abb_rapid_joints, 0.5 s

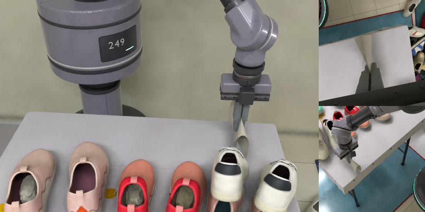R joints -2 68 62 -14 57 31, 633 30 704, 2 2 -100, 71 70 3, 2. Torso joints 45. Camera 1001 -561 1287, -59 52 -62, 65 76 1
MoveAbsJ [-2.3,68.3,61.6,-13.7,57.3,31.4], vmax, fine, tool0;
g_MoveTo 1.9;
Set_torso [45.0];

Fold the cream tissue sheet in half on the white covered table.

MoveAbsJ [6.6,59.0,87.3,34.4,29.7,-5.7], vmax, fine, tool0;
g_MoveTo 5.6;
